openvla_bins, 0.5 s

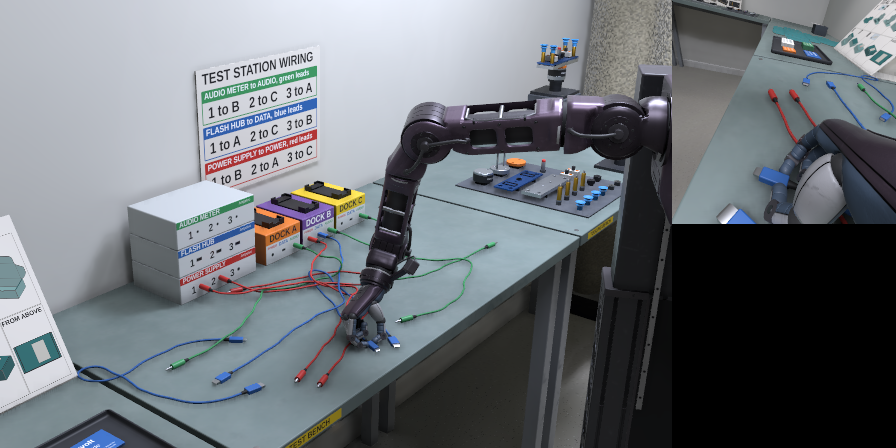R 62 230 1578, 22 97 -4, -87 17 -47, 3, tips 15 27 90, 16 47 92, 5 37 57, -8 34 51, -18 34 46. Base. Camera 1642, 1 -93 -37

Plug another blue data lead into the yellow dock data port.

128 94 114 128 128 128 0 128 128 128 128 128 128 128 129 127 128 129 127 128 128 127 128 128 128
